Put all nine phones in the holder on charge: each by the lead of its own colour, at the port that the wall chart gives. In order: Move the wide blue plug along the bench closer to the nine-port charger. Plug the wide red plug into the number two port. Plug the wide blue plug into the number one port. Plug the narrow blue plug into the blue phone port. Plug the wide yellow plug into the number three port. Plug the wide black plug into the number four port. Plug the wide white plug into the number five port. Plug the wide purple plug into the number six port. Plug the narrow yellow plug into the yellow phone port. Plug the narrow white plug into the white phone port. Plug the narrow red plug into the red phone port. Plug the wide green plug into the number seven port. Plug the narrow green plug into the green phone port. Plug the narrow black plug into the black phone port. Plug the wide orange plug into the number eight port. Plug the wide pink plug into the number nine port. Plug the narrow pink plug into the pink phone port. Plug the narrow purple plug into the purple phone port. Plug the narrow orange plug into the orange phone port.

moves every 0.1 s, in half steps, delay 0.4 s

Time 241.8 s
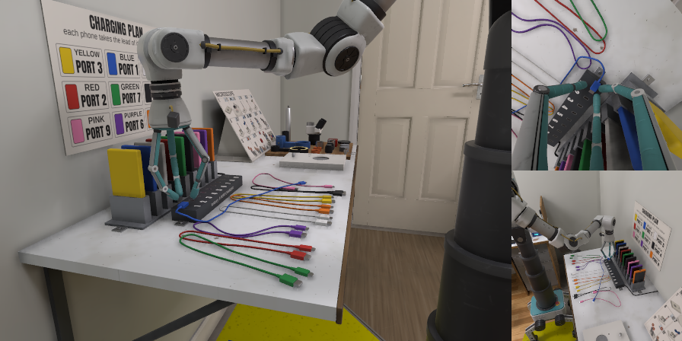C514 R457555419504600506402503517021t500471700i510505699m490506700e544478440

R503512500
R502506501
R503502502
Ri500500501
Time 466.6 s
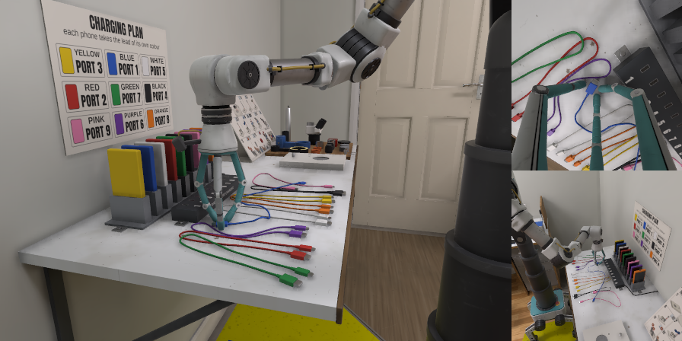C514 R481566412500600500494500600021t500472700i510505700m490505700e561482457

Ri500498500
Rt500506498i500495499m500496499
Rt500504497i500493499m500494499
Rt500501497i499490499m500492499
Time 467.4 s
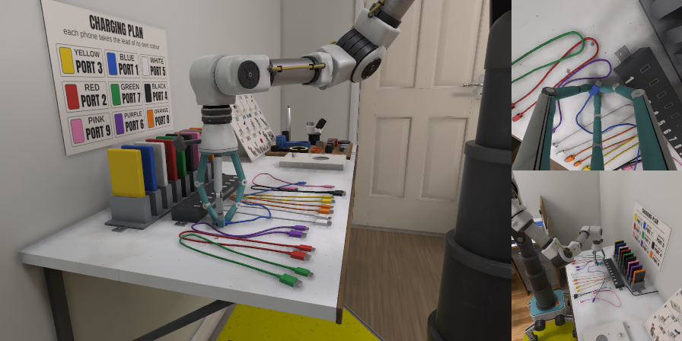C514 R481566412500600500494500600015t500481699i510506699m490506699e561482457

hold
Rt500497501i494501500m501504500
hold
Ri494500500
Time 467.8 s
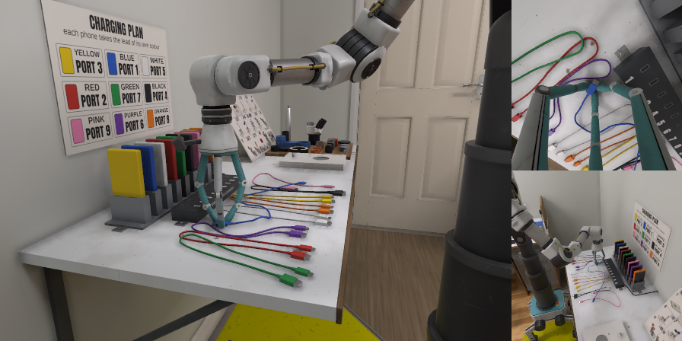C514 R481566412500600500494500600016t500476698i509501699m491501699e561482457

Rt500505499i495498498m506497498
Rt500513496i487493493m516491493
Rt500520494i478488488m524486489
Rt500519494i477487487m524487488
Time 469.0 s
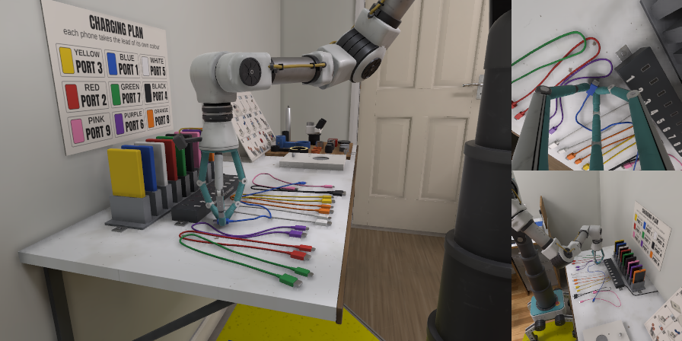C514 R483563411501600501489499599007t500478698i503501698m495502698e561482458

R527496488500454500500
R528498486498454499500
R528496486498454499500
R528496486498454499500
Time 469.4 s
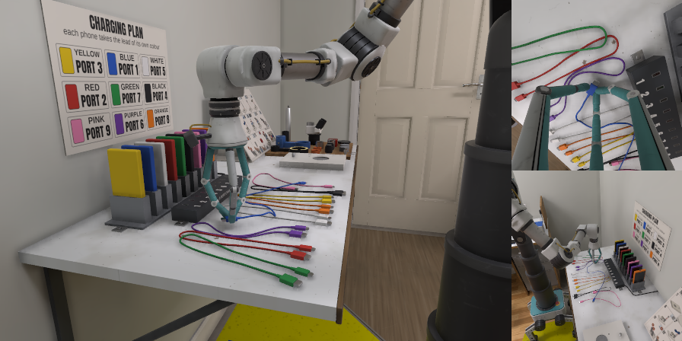C514 R487562408501600501464499593007t500478698i503501698m495502698e562480461

R528496486500452500500
R527498488500452500500
R528498489500452500500
R530498490500454500500
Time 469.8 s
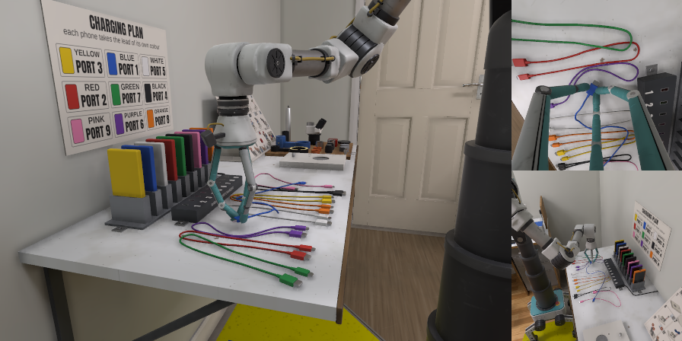C514 R492561406501600501439500580007t500478698i503501698m495502698e562479464

R530498490500454500500e492484517
R529498492498454499500
R529498492498454499500
R530500493498454499500
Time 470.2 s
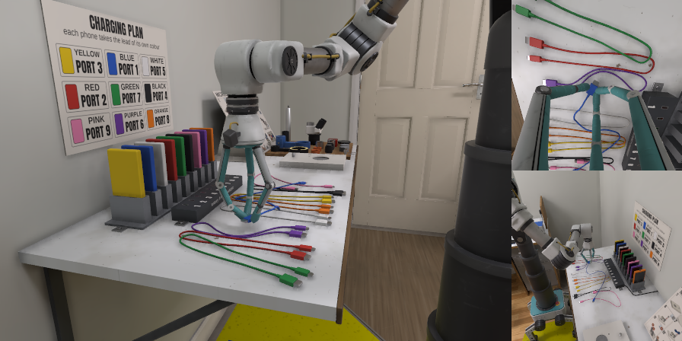C514 R495560404500600501421499562007t500478698i503501698m495502698e562477466

R532500494500454500500
R531500496500454500500
R531500496500454500500
R530500497500454500500
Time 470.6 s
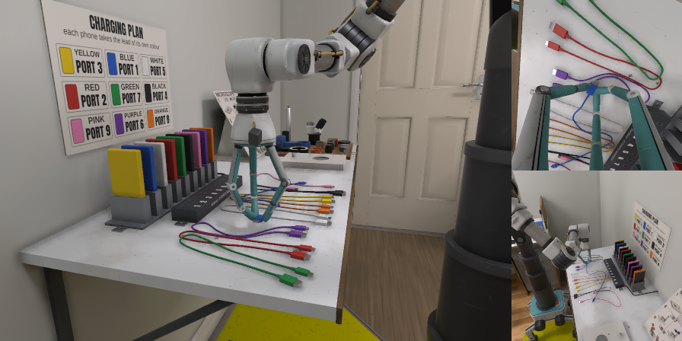C514 R500560402500600501407500538007t500478698i503501698m495502698e562475469

R531500498500452500500
R531500498500452500500e494482515
R531502498500454500500e494482515
R532502501500454500500e494482515
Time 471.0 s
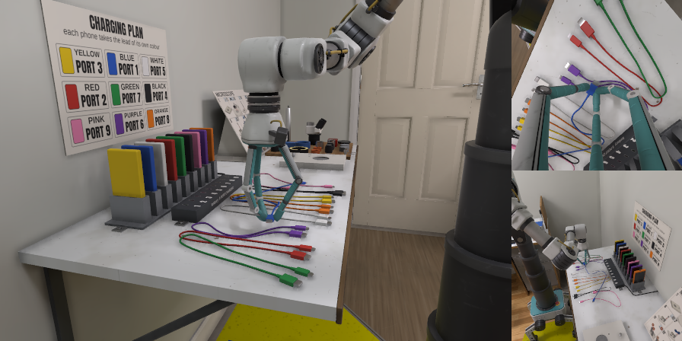C514 R506560401500600501400500508007t500478698i503501698m495502698e562473472

R533502500498454499500e496484515
R533502500498454499500e496484515
R533502500498454499500
R532502501500454500500
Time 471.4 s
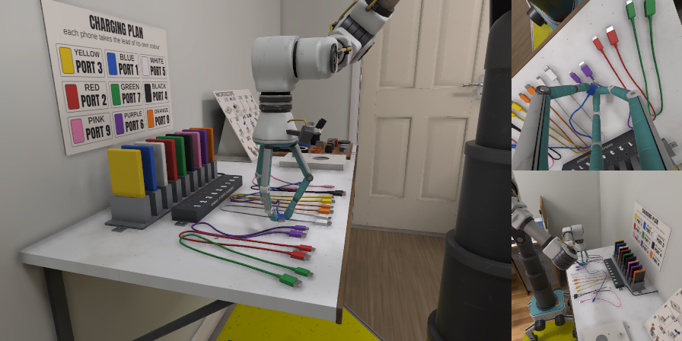C514 R510560401499600501401499483007t500478698i503501698m495502698e562470475

R533502502500454500500
R534502501500452500500
R534504501500452500500
R534504501500454500500
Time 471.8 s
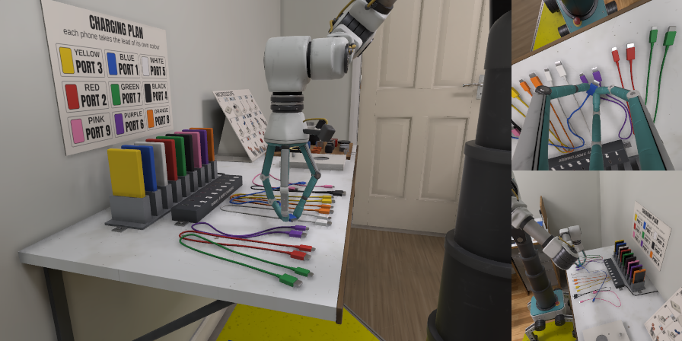C514 R515560401499600500410500456007t500478698i503501698m495502698e562467478

R536504502500454500500
R539504502500454500500
R542504501500454500500e494484511
R540506503500454500500
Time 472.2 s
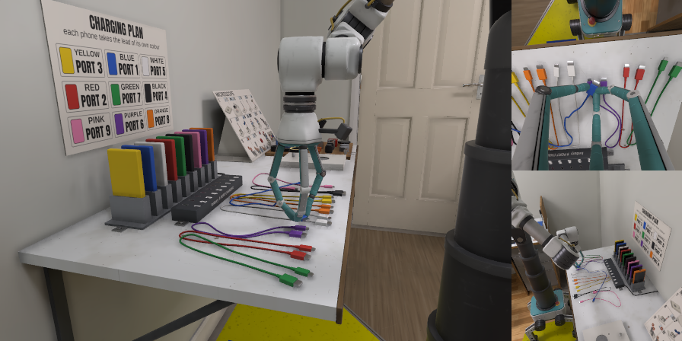C514 R522560400499600500428500430007t500478698i503501698m495502698e563465480

R542506504500456500500
R543506502500456500500
R542506504500460500500
R532506501500470500500
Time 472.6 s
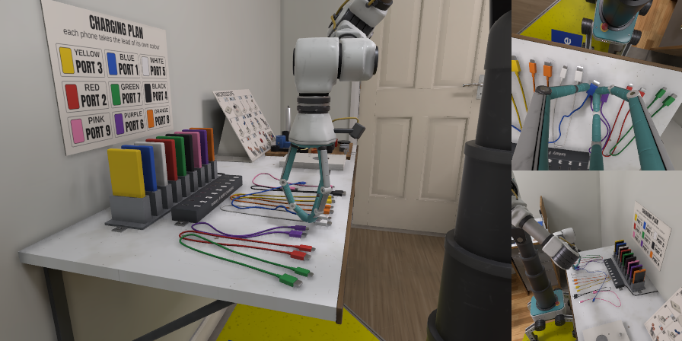C514 R527561401499600500447500415007t500478698i503501698m495502698e563463482

R516504502
hold
hold
R506508489
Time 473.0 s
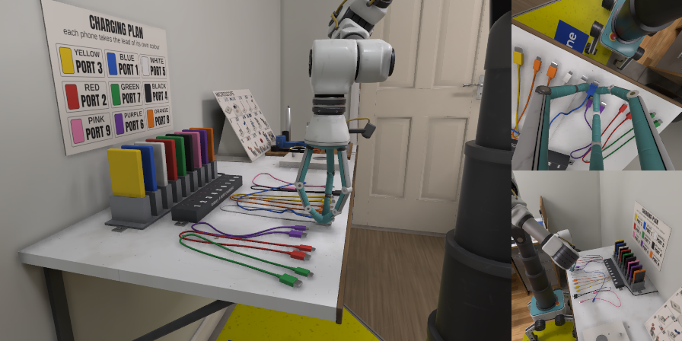C514 R534562401499600500470500405007t500478698i503501698m495502698e564462484

R510516480
R510522477
R508520483
R506518492
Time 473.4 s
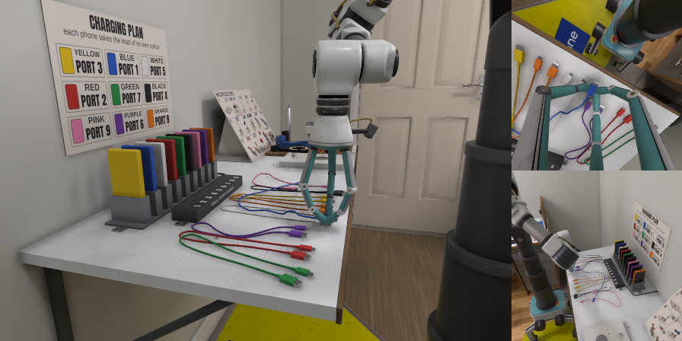C514 R535562400499600500471500404007t500478698i503501698m495502698e564462484

R505516496
hold
hold
hold
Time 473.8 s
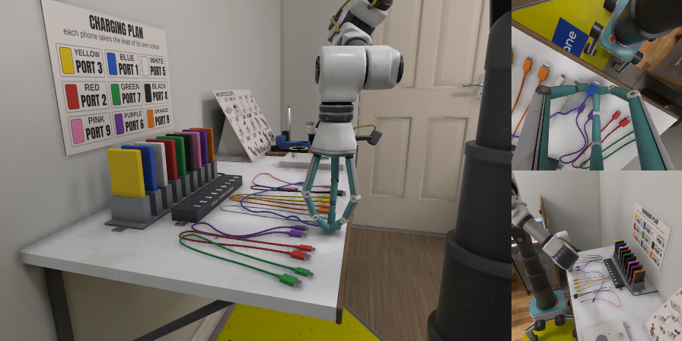C514 R536565397499600500471500404007t500478698i503501698m495502698e563465481

Rt500493503i507504501m493505502
hold
Rt500491502i508505501
Rt500490502i506504501
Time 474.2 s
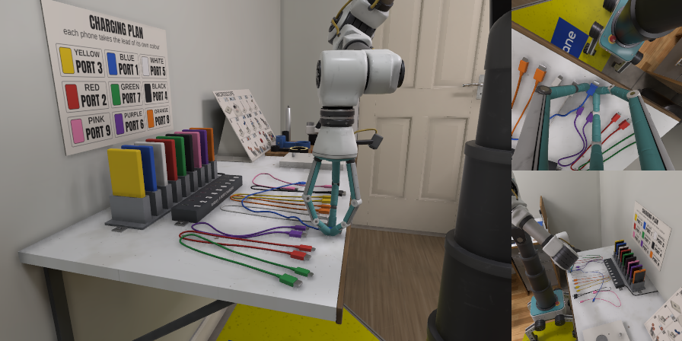C514 R536566397499600500471500404007t500478698i503501698m495502698e563465480

Ri503502501
Rt500496501
Rt500499500i499500500
Rt500504500
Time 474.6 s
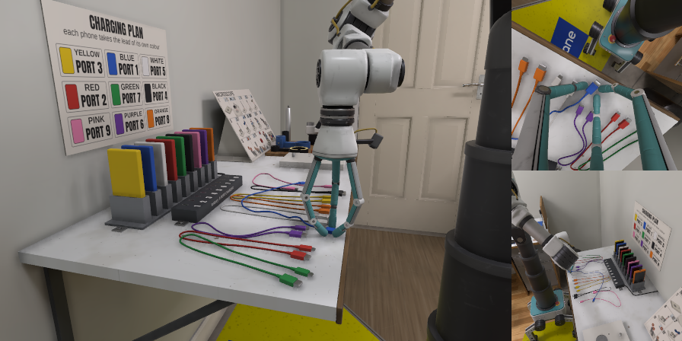C514 R536566397499600500471500404025t500470700i512507699m489507700e563465480

Rt500507498i498499499
Rt500510498i498498499
Rt500508498i500499500
Rt500499500i501499500
Rt500493501
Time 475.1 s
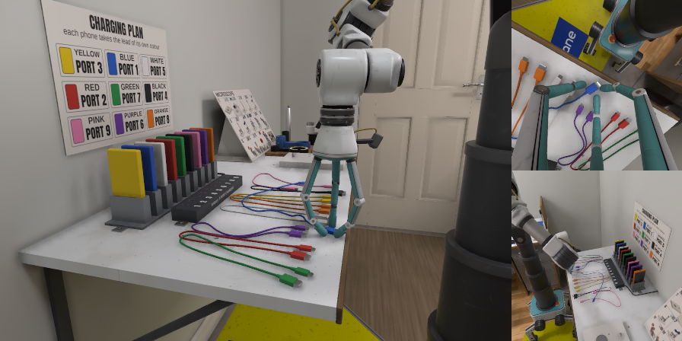C514 R536566397499600500471500404024t500471700i511507700m489507700e563465480

Rt500491502i502499501
Rt500497501i502500501m499501500
R503502502i503501501m499502500
R503492502t500502500i503502501m500501500
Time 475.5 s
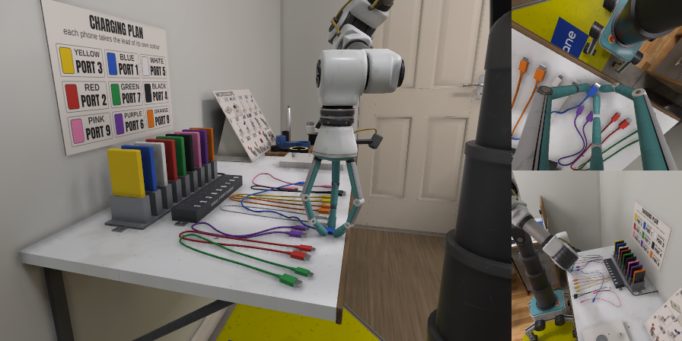C514 R536566397499600500471500404020t500475699i511506699m489506699e563465480

R503482502t500502500i503503502
R502472501i500502501m500499500
R502472501i498500499m500499500
Rt500499500i498498499
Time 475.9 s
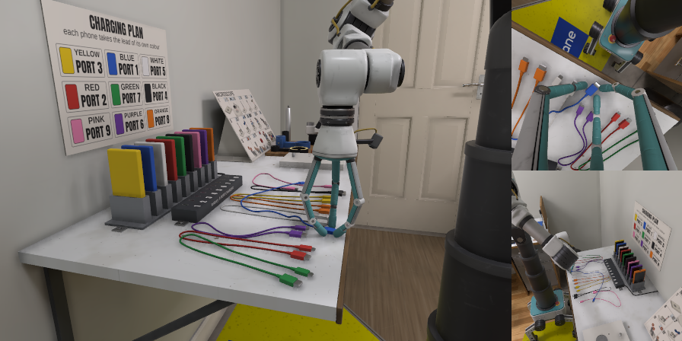C514 R536566397499600500471500404024t500472700i512506700m488508699e563465481

R502492501
hold
hold
hold
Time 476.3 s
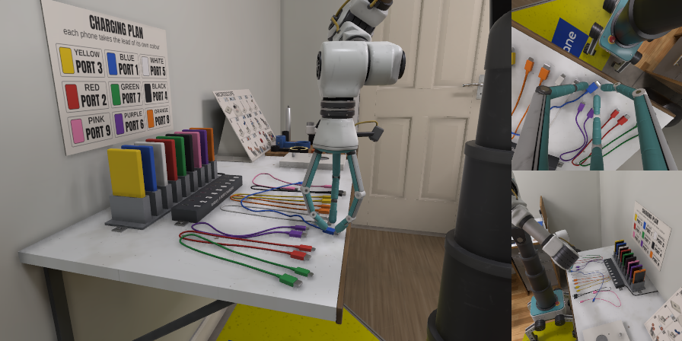C514 R536561397499600500471500404023t500474700i512507700m488507699e563464482

hold
R499502502 B498500500
R492502504 B496500500
R486502505 B493500500
R482502507e483488500 B491500500
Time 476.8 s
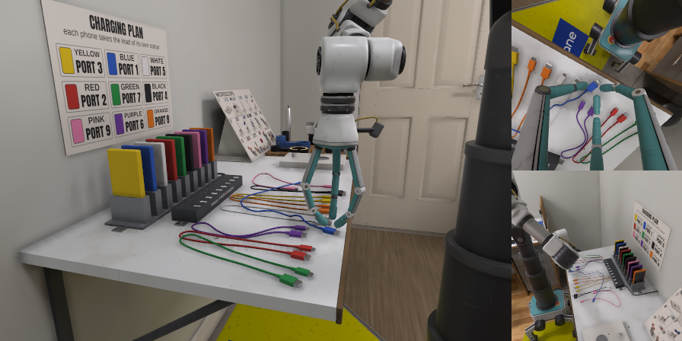C514 R536561397499600500471500404023t500473700i512507700m488507699e563464482

R477502508 B488500500
R473502510 B486500500
R469502512 B485500500
R469500512 B485500500
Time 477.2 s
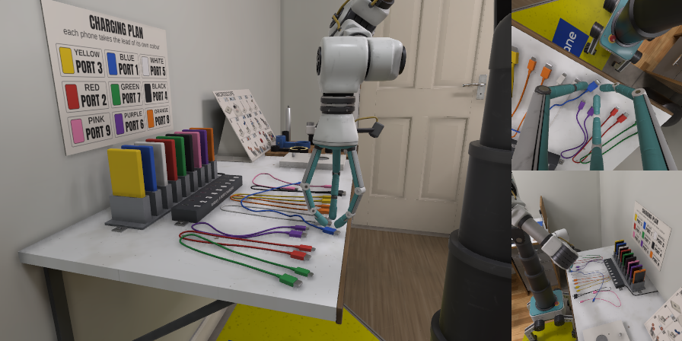C514 R536561397499600500471500404023t500473700i512507700m488507699e564463481

R466500512 B485500500
R467502510 B485500500
R469502512 B485500500
R472502511 B486500499
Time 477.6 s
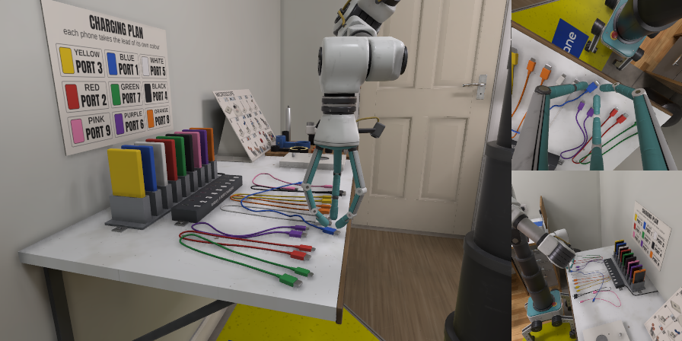C514 R536561397499600500471500404023t500473700i512507700m488507699e568461479

R474500511 B489500499
R480500507 B491500500
R486502505 B494500500
R492502504 B496500500
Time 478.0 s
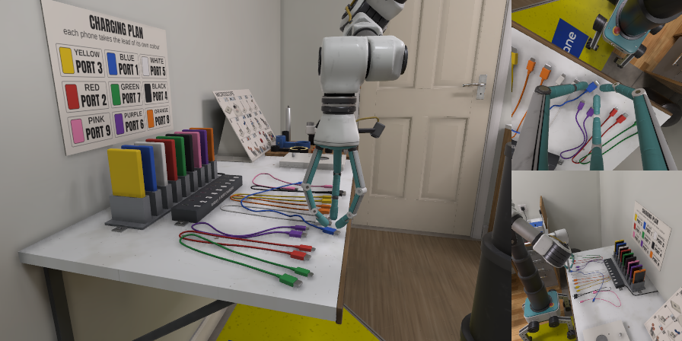C514 R536561397499600500471500404023t500473700i512507700m488507699e572459478

R498502503
hold
hold
Rt500508500i503502500m496502500
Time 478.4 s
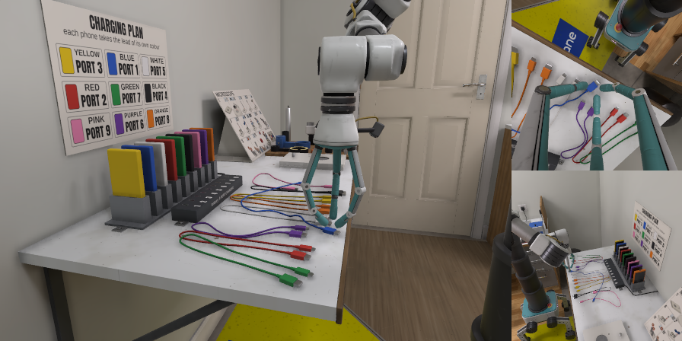C514 R536561397499600500471500404023t500473700i512507700m488507699e573459477

Rt500507500
Rt500507500
Rt500507500
hold
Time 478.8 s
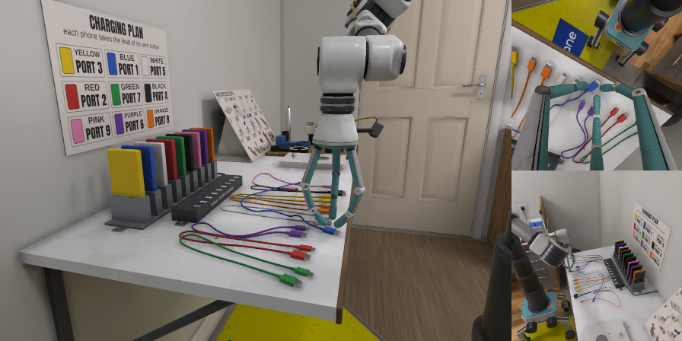C514 R536561397499600500471500404022t500478700i513507700m486508699e573459477

hold
hold
hold
hold
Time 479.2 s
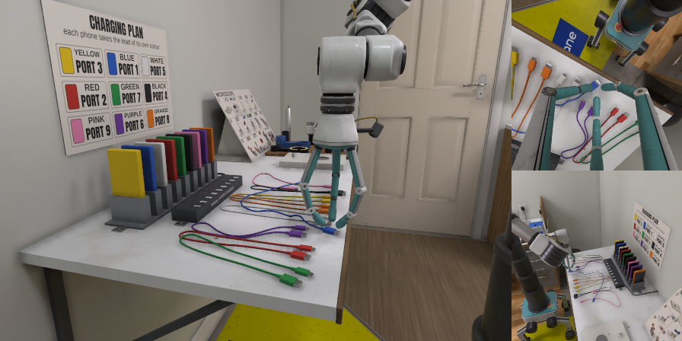C514 R536561397499600500471500404020t500486700i515508700m484509700e573459476

R503492500498516503500
R503486500495532506500
R507484498496544509500
R509492494494546511500
R509498492494546511500
R507502490494546511500
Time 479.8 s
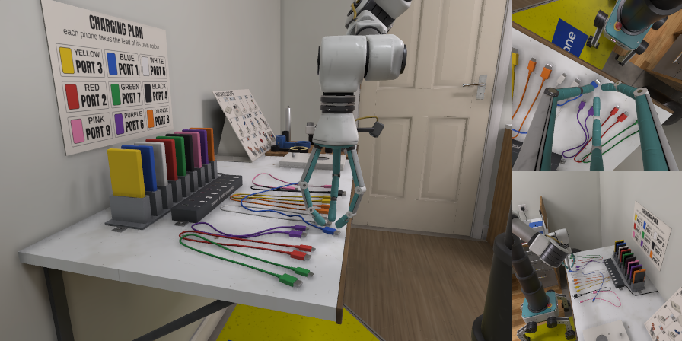C514 R535559397497600499464498407019t500486700i515508700m484509700e575459477

R507502488494548511500
R508504486494548511500
R508506486494548511500
R510506487494546511500e527528488
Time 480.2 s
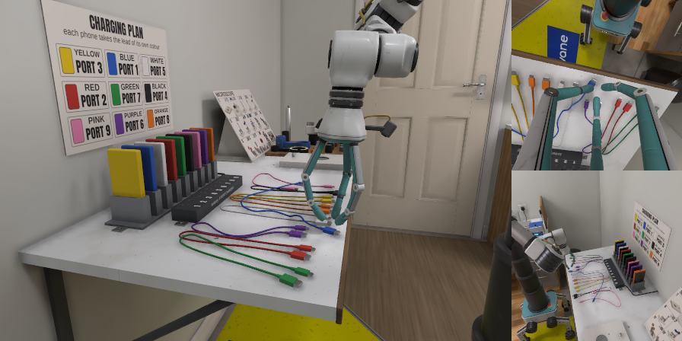C514 R536558395490599497437492423019t500486700i515508700m484509700e581463478

R507506488493546512500e525528486
R507506488493546512500
R508506486494546511500
R510506487494546511500
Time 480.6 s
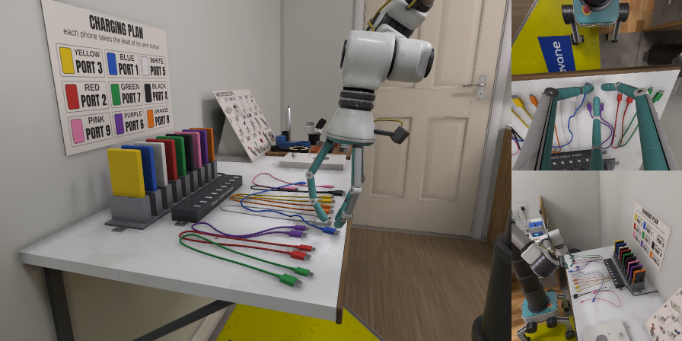C514 R537559393485599498420486441019t500486700i515508700m484509700e587469476

R507506488494548511500
R507506488494548511500
R508506486494546511500
R508506486494546511500e523532470
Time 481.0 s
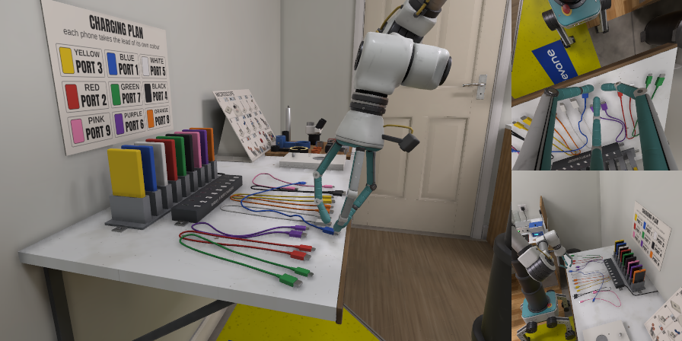C514 R537559391478598500409479465019t500486700i515508700m484509700e592475473

R507508488494546511500e524530468
R506510489494548511500e524530465
R507516490494546511500e528532463
R505518494494544511500e525530466
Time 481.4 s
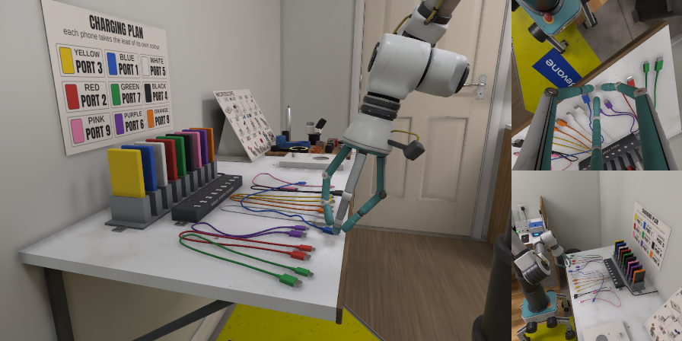C514 R538560388473596503404473493019t500487700i515508700m484509700e598481468

R504516498497530508500
R503510500498516506500
hold
R502502501
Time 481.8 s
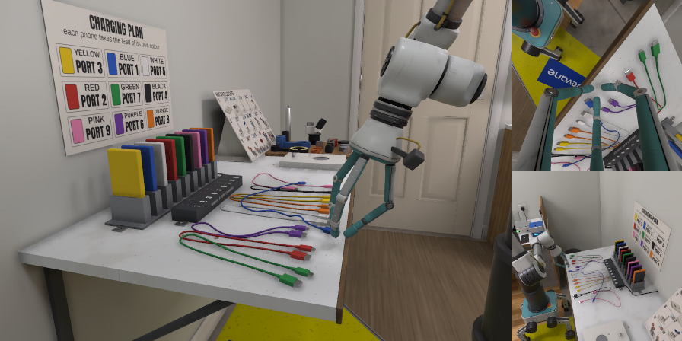C514 R538562387468594509409467523019t500486700i515508700m484509700e602486462

R502500501500500500500
hold
hold
R502506501
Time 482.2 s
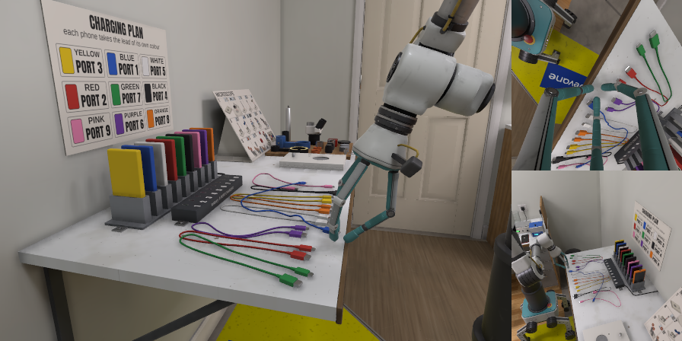C514 R538563387467594510410465527019t500486700i515508700m484509700e604487460

R502510501
R502512501
R502512501
hold
hold
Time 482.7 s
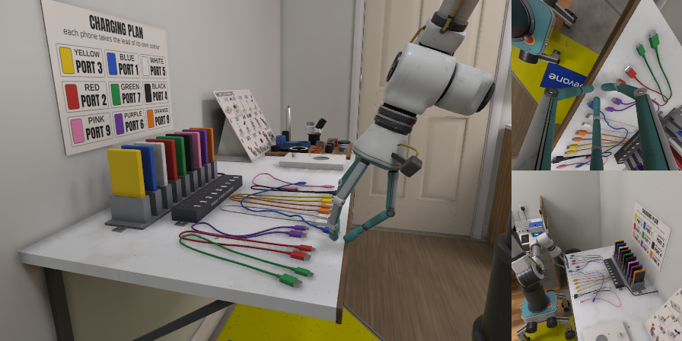C514 R538563387467594510410466527019t500486700i515508700m484509700e604488460

hold
R503504500
R502506501
hold
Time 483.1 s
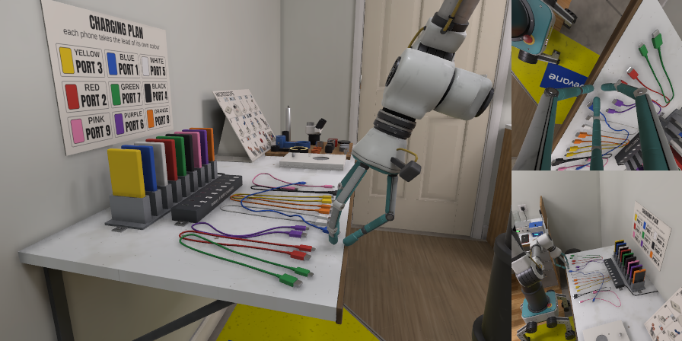C514 R538565387467594510410466527019t500488699i515508700m484509700e604488460

R502506501t500499500
hold
Rt500497501
Rt500496502
R502504501t500495502
R508498499502500504500t500493503
R515496496502500507500
R524500495t500494502
R524506495t500496501
R518514496t500502499
R508516499t500505498
